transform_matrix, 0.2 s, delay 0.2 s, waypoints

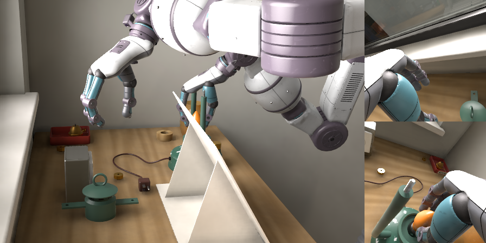R 508 -279 142, 0 1 -100, 89 -45 0, 28, tips 21 34 153, 33 83 154, 9 82 154. L 749 75 273, 0 0 -100, -76 -65 0, 61, tips 21 -17 153, 33 -99 155, 9 -99 154. Base. Camera 724 1145 598, -11 -95 -30, -99 11 3
right matrix: 0.451 0.893 0.004 0.508 0.893 -0.451 0.012 -0.279 0.012 -0.002 -1.000 0.142; gripper: 0.028; thumb: 0.021 0.034 0.153; index: 0.033 0.083 0.154; middle: 0.009 0.082 0.154
left matrix: 0.647 -0.763 -0.001 0.749 -0.763 -0.647 -0.001 0.075 0.000 0.001 -1.000 0.273; gripper: 0.061; thumb: 0.021 -0.017 0.153; index: 0.033 -0.099 0.155; middle: 0.009 -0.099 0.154
base: 0.000 0.000 0.000

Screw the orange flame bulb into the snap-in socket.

right matrix: 0.647 0.763 0.001 0.508 0.763 -0.647 -0.001 -0.279 0.000 0.001 -1.000 0.141; gripper: 0.014; thumb: 0.024 0.060 0.144; index: 0.032 0.072 0.151; middle: 0.009 0.072 0.150
left matrix: 0.639 -0.769 -0.006 0.749 -0.769 -0.639 -0.001 0.075 -0.003 0.005 -1.000 0.272; gripper: 0.062; index: 0.033 -0.099 0.154
